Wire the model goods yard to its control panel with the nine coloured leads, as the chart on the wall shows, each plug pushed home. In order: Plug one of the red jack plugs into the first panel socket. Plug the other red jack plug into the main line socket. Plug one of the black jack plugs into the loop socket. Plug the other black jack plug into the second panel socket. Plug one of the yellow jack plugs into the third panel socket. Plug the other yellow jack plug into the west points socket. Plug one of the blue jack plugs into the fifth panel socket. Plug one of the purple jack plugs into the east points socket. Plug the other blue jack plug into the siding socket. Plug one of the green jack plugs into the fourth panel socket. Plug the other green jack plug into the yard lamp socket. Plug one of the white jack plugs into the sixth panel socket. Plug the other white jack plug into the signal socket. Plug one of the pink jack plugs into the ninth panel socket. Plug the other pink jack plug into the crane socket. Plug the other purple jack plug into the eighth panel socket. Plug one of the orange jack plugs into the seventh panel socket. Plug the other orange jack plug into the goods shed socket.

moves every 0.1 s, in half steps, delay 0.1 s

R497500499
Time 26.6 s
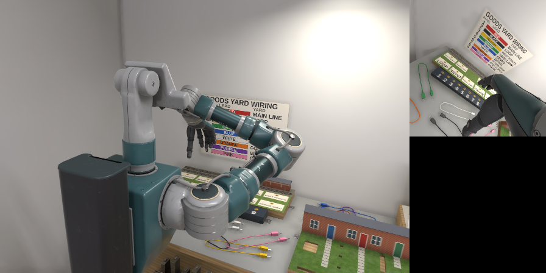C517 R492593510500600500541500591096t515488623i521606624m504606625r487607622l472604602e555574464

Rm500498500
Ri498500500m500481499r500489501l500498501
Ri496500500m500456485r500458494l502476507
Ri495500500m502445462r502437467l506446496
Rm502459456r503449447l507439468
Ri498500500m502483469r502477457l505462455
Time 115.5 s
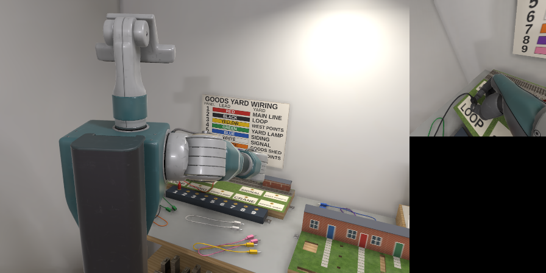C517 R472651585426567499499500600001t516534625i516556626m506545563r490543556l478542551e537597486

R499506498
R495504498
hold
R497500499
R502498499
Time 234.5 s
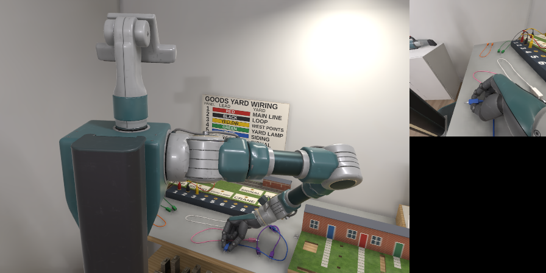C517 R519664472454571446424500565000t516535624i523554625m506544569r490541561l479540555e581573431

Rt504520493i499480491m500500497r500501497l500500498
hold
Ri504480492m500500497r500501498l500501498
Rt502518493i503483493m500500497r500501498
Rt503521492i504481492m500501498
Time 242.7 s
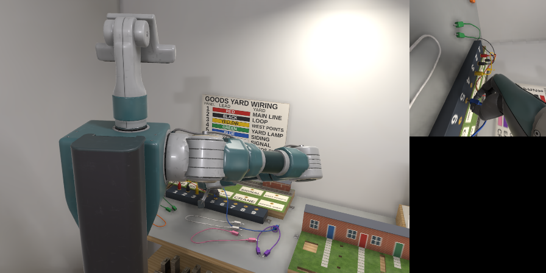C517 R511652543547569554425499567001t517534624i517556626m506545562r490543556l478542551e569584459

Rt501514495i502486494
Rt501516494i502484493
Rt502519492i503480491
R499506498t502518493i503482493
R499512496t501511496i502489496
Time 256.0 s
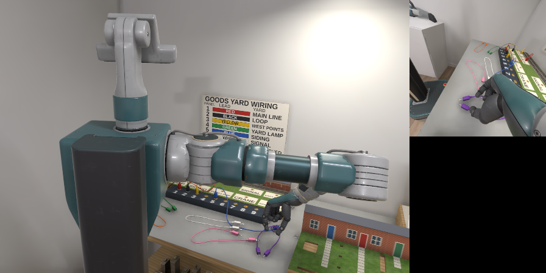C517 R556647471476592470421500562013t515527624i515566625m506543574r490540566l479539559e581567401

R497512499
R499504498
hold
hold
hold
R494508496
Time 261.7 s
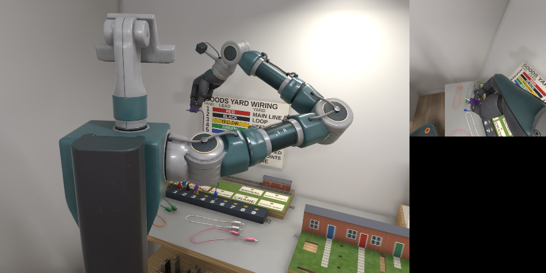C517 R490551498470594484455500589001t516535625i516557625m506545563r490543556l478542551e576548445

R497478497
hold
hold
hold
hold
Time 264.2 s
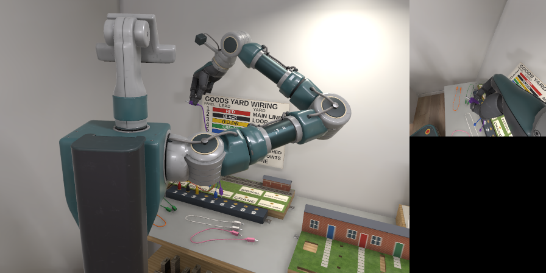C517 R490547498469594485456500590001t517535625i516557626m506545563r490543556l478542551e575545446

hold
hold
Rt501513496i502486494
hold
hold
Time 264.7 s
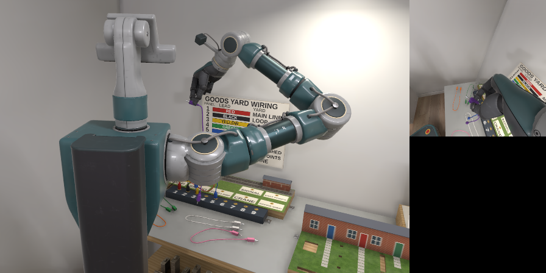C517 R490547498469594485456500590001t517535625i516557626m506545563r490543556l478542551e575545446

hold
hold
hold
hold
hold
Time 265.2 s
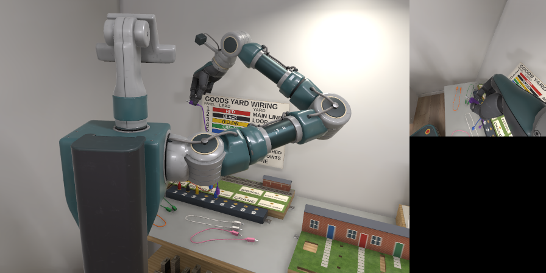C517 R490547498469594485456500590001t517535625i516556625m506545563r490543556l478542551e575545446

hold
hold
hold
hold
hold
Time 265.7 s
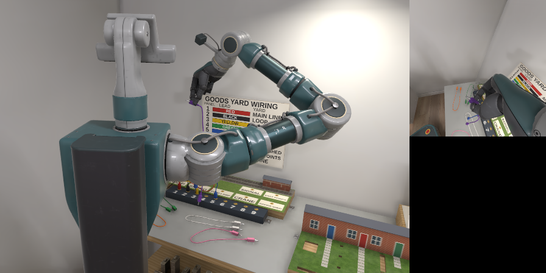C517 R490547498469594485456500590001t517535625i516556625m506545563r490543556l478542551e575545446

hold
hold
hold
hold
Rt500513495i502487495
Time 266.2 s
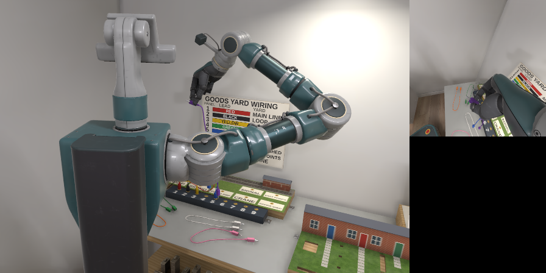C517 R490547498469594485456500590001t517535625i516556625m506545563r490543556l478542551e575545446

hold
hold
hold
hold
hold
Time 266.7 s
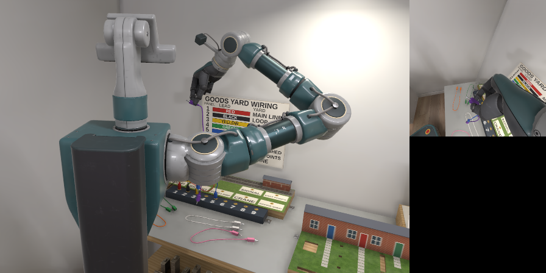C517 R490547498469594485456500590001t516535624i516556625m506545563r490543556l478542551e575545446

hold
hold
hold
hold
hold
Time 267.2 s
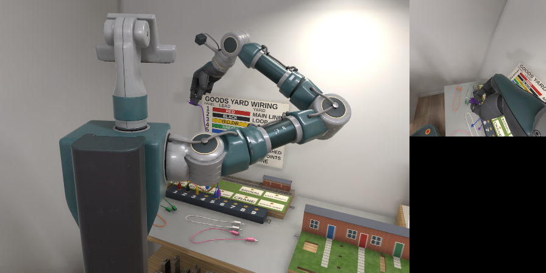C517 R490547498469594485456500590001t516535624i516556625m506545563r490543556l478542551e575545446

hold
hold
hold
R497494497
R496490495501500502500
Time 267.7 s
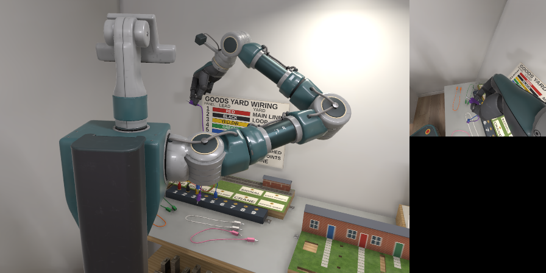C517 R490547498469594485456500590001t516535624i516556625m506545563r490543556l478542551e575545446

R493488494
R496488495
R496486495
R496486495501500502500
R496488495
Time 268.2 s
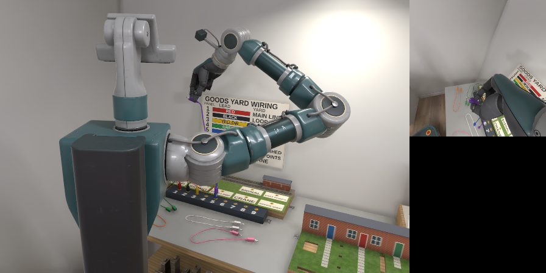C517 R489544497468594485456500590001t516535624i516556625m506545563r490543556l478542551e574544447

R496488495501500502500t501516495i503484494
R496486495t502519494i504481493e502494493
R496486495499500503500t502521492i504479490
R495488493t503524491i501476488
R496488495t506525490i499473486
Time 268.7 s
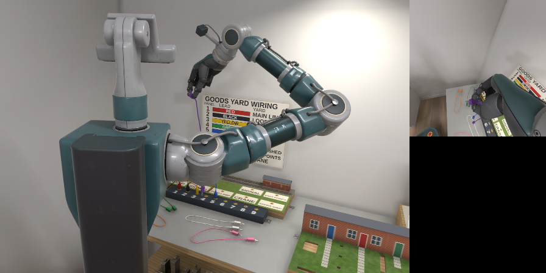C517 R489541496466593484456499590000t512536624i520556626m506545563r490543556l478542551e574543447

R496486495t509527489
R495486493501500502500t509527488
R493488494t509528488i505473486
R494488496501500502500
R496488495
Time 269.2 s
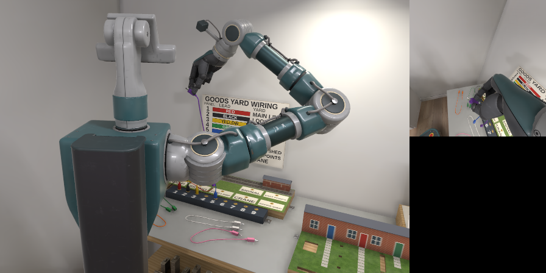C517 R488538496465592485456498590000t515535624i516556625m506545563r490543556l478542551e574542447

R496486495501500502500
R495486493t502525489i505475487
R495486493
R494488496499500503500
R494488496
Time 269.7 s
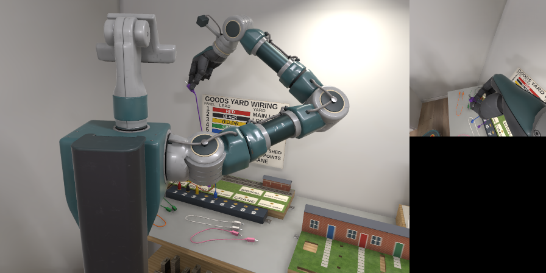C517 R488534495464592485456498590000t519537624i516555625m506545563r490543556l478542551e573540447

R496488495
R498486494
R496486495501500502500
R496488495t499526489i505474487
R496488495
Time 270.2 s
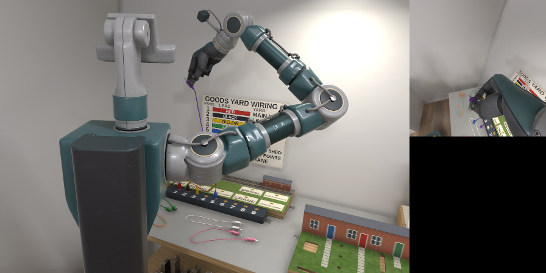C517 R487531495462591485456497590000t519537624i516555625m506545563r490543556l478542551e573540448

R496488495
R496486495499500503500
R496486495
R496486495501500502500
R496488495
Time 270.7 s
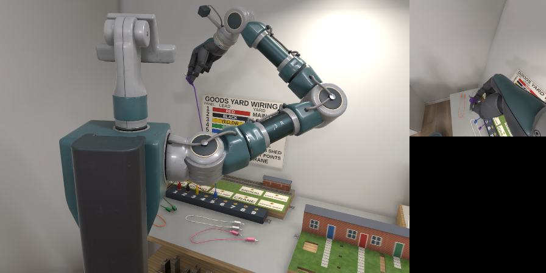C517 R487528494461591484456497590000t518536625i516556625m506545563r490543556l478542551e572539449

R496488495501500502500
R494488496t501527488i506472486
R494488496
R496488495499500503500
R496488495
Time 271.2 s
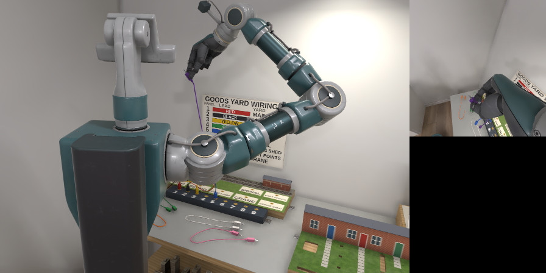C517 R486525493459590484456496590000t517536625i516556625m506545563r490543556l478542551e571537449

R496488495
R493488494
R493488494501500502500
R494486496
R496486495
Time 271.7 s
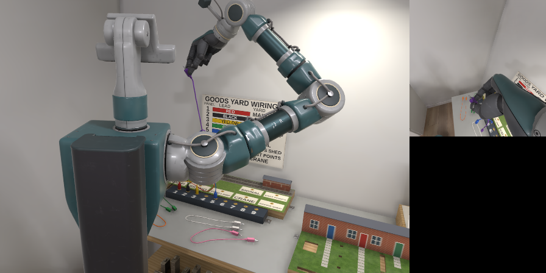C517 R486522493458589484456495590000t517536625i516556625m506545563r490543556l478542551e571536450

R496488495501500502500
R496488495e502496493
R496486495
R496486495499500503500
R494488496
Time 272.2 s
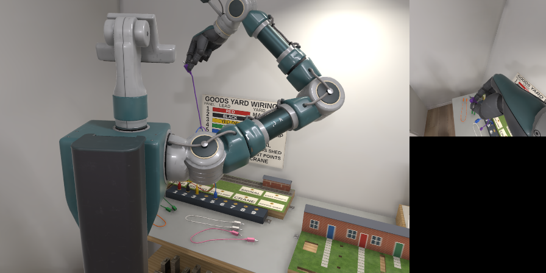C517 R486519492457589484456495590000t517536625i516556625m506545563r490543556l478542551e570535450

R495488498t500527488i506472485
R496488495
R496488495501498502500
R496488495
R496488495501500502500
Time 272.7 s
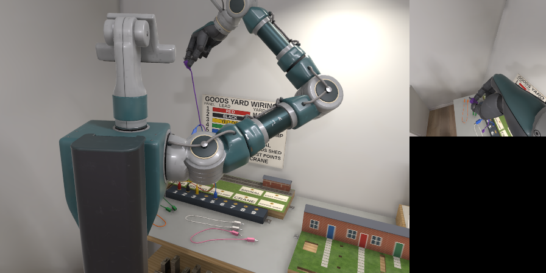C517 R485516492455588484456494590000t515535624i516556625m506545563r490543556l478542551e569533450

R496486495
R496486495
R496488495499500503500t505528488
R496488495
R496488495
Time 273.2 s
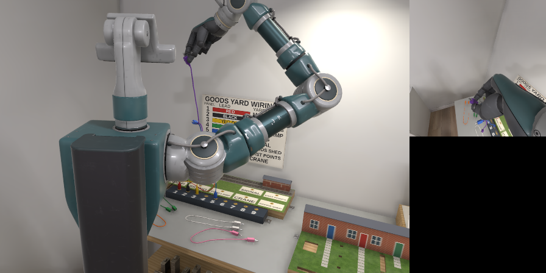C517 R485513491453587483456494590000t514535624i516556625m506545563r490543556l478542551e569532451

R496488495
R494488496501500502500
R494488496
R496488495501500502500
R495488493
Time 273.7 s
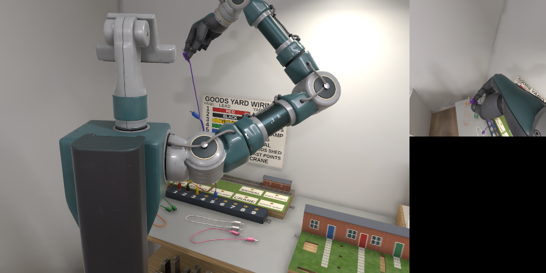C517 R484510491452586484456493590000t514535624i516556625m506545563r490543556l478542551e568531451

R495486493501500502500
R496486495
R496488495499500503500t505528488i505473486
R494488496
R494488496
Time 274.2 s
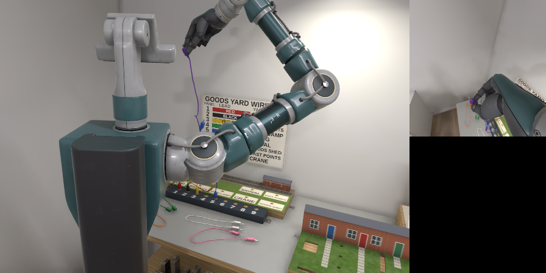C517 R484507490451585483456492590000t515535624i517556625m506545563r490543556l478542551e567530452

R496488495
R495488493501500502500t505526489i504475487
R496490495t504518493i502482492
Rt503513496i501487495
hold
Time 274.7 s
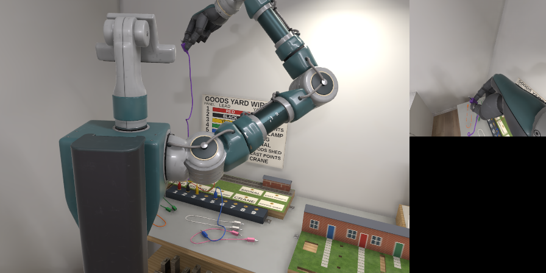C517 R484504490450585483457492590001t517534625i516556625m506545563r490543556l478542551e566529452

R497500497
Ri502488495
hold
hold
hold
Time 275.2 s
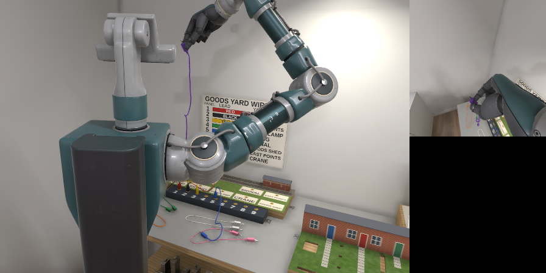C517 R484504490450585483456492590001t517534625i516556625m506545563r490543556l478542551e566528452

hold
hold
hold
hold
R502500493500498500500
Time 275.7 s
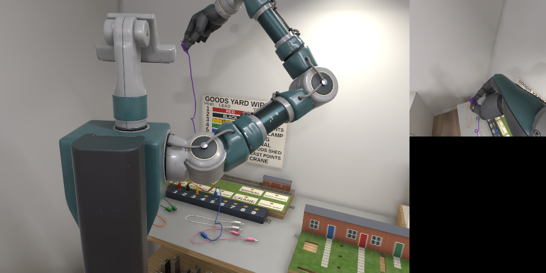C517 R484504490450585483457492590001t517534625i516556625m506545563r490543556l478542551e566528452

R507500491
R515500488499496498500e509506486
R521500483501494497500
R528498478501492497500t500514495
R535498475501492497500
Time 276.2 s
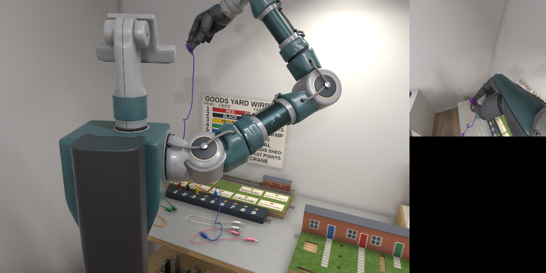C517 R488504487451585482453492588001t517534625i516556625m506545563r490543556l478542551e568530450

R545498472499494496500
R554498468499494496500
R561500463501492497500
R566500459501492497500
R573498456500492496500e519520467
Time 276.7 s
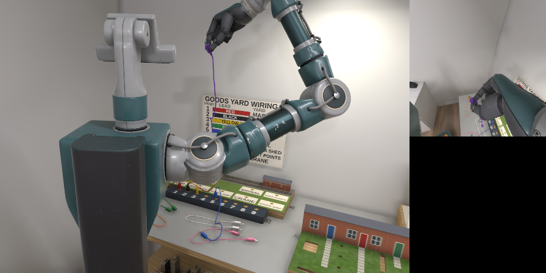C517 R503504479454586479447493585001t516535624i516556625m506545563r490543556l478542551e572534445

R575498455500492496500t501516495i503484494e518516463
R575498455499492496500t501519493i503481492
R573500456499494496500t501522492i504479491
R568508460501494497500t502524490i505476489
R560520461500492496500t502527489i505474487
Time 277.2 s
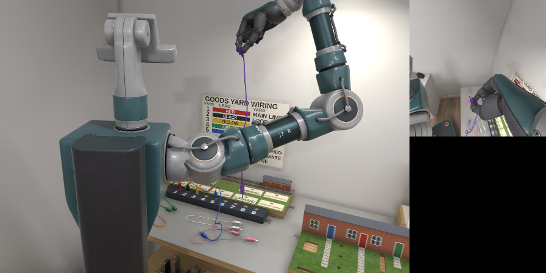C517 R524505468458588476442494581001t516535624i516556625m506545563r490543556l478542551e576539437

R551548465500492496500t502525490i505476489
R544576470500492496500t502527489i505474487
R538600476501492497500t502525490i504476489
R533610481501492497500t503527489i505474487
R524612484500494496500t503528488i505473486
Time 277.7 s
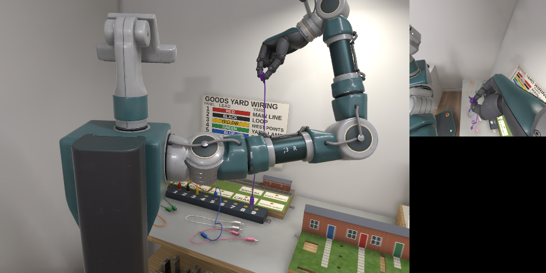C517 R538524460462589474436495577000t516535624i517556625m506545563r490543556l478542551e581553424

R515610488500494496500
R503610492501492497500e491556417
R499612496501492497500e487556423
R496614501501494497500
R491614504501494497500
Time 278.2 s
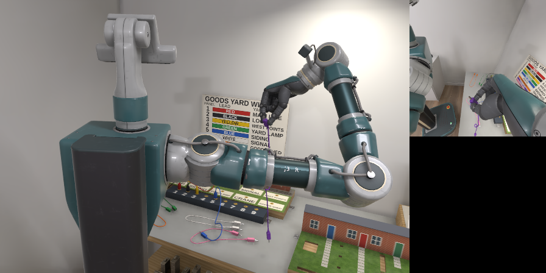C517 R541554458466590472431497572000t516535624i516556625m506545563r490543556l478542551e581570402

R480612510501494497500
R468612521503494497500e485520463
R445614541503494497500e494508491
R425614555501492497500
R415614562501494497500
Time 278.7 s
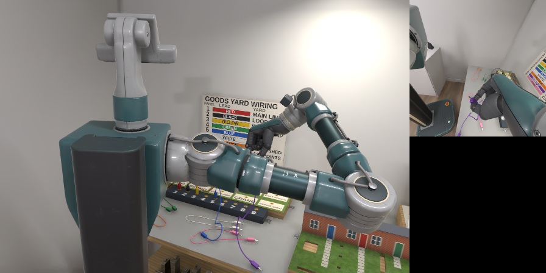C517 R532585464470591470426498567000t516535624i516556625m506545563r490543556l478542551e577575391

R413614564503494497500
R413614564503494497500
R412614565503494497500
R410610567503494497500
R409608570503494497500
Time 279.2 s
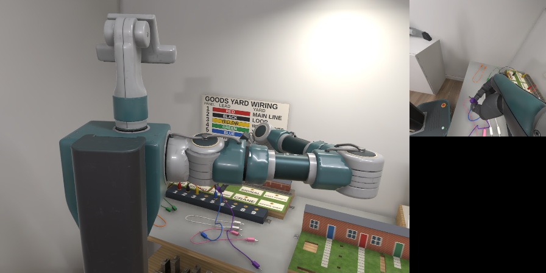C517 R509616481474591468421500562000t516535624i516556625m506545563r490543556l478542551e582567410

R409612568504496499500
R409614564504496499500e468500654
R416614559506496498500e453512648
R425610555506496498500e444530630
R445594541504498499500
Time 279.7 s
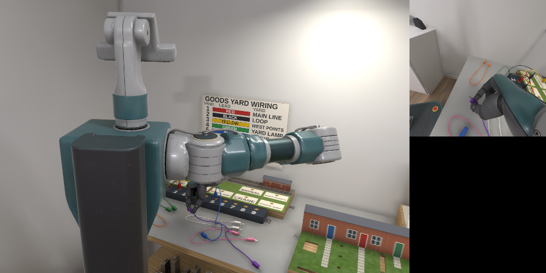C517 R487647498478592468418500557000t516535624i516556625m506545563r490543556l478542551e576566451

R465572527504498499500
R483548511
R493532503
R498518501t503525490i505476489
R500512500t502521492i504480491
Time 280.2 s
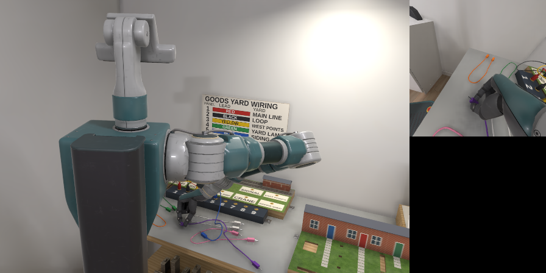C517 R481662502479593469417500555000t517535624i516556625m506545563r490543556l478542551e568575464

Rt502524490i505477489
R498506501t502527489i505474488
Rt501523491i504478490
Rt500514495i502487494
Rt501516494i503484492
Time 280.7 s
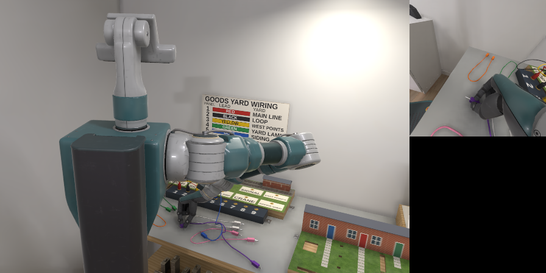C517 R481663503479593469417500556000t517537624i517554625m506545563r490543556l478542551e568576465

Rt501514495i503486494
Rt501511496i502488495
Rt500510497i501488496
Rt500505498i500494498
Rt500501500i501500500
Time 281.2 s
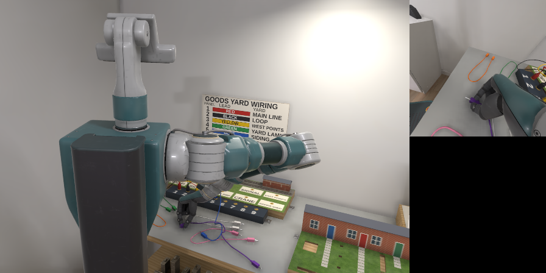C517 R481663503479593469417500556000t516535624i516555625m506545563r490543556l478542551e567576465

Rt501500500i501501500
Rt501500500i501501500
Rt500499499i500501499
Rt500498499i500502499
Rt499493499i498508499m500500502r500499502l500499501
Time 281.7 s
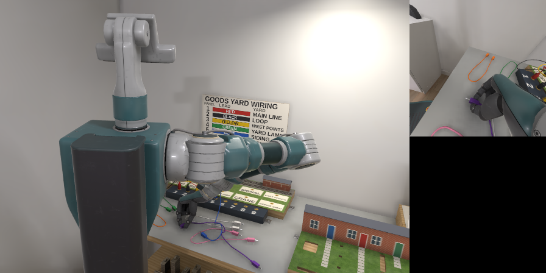C517 R481663503479593469417500556004t516533624i517559625m506545563r490543556l478542551e567576465

Rt499493500i498508500m500499507r500498506l501498505
Rt499496501m500499505r500498504l500498504
Rm500499507r500497504l501499506
R498494501498500501500m500500505r500499505
R499486503494500502500m500500505l501499504
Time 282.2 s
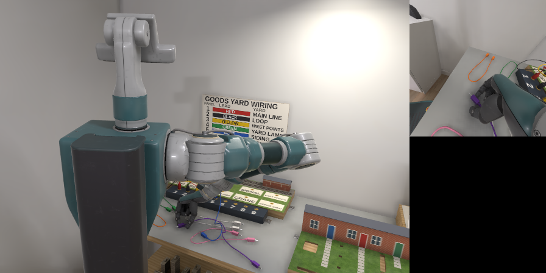C517 R481663503479593469417500556013t515527625i515567625m506543570r490540561l479540557e567576465

R504484505486500508500r500501503l500500502
R508484510476500516500r500500502l500500501
R512488515469500521500r500500501
R511490517466500524500
R508494514469500521500e484530513
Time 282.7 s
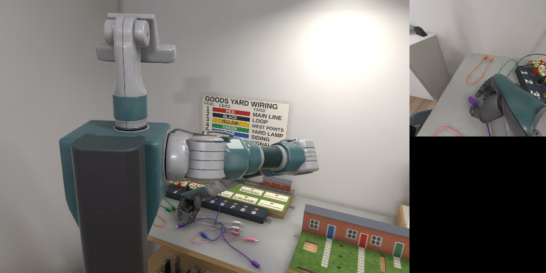C517 R483659505468582452417500556013t515527625i515567625m507544574r490540566l479539559e567580464

R506496509478500515500e486518514
R501498504488500509500
hold
hold
hold
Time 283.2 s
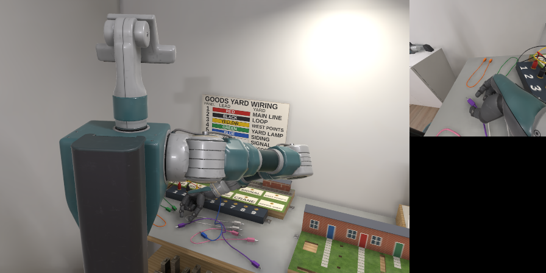C517 R484658507460571441417500556013t515527625i515567625m507544574r490540566l479539559e565585466

hold
hold
R500500500
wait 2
R497498497500502500500
R496500495500508500500
R495502493500518500500e515510473
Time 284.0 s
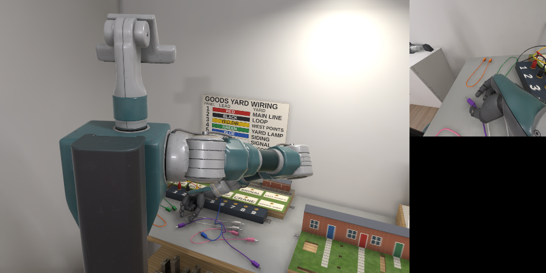C517 R484658507460571442417500556013t515527625i515567625m507544574r490540566l479539559e565585466

R493506488500530500500e523512459
R490508485500538500500
R487510484500542500500
R488510485500542500500
R490512487500532500500
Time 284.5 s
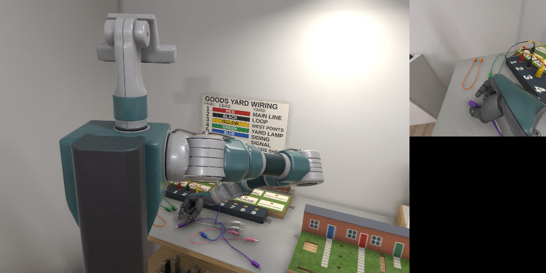C517 R481660505446571455436500577013t515527625i515567625m507544574r490540566l479539559e570586456

R494514491500520500500
R496516495500510500500
R497512499
hold
hold
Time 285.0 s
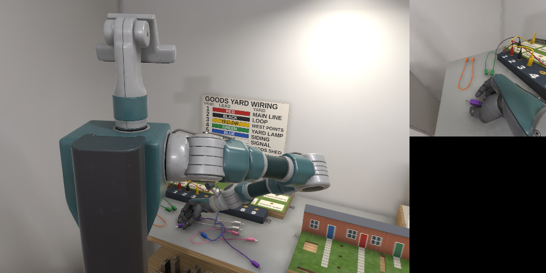C517 R480664504438570464450500587013t516527625i515567625m507544574r490540566l479539559e572587452

R497500497
Rt498500499
Rt499504499i500499500
Rt499505500i500497501
Rt499504500
Rt499504500i500495500
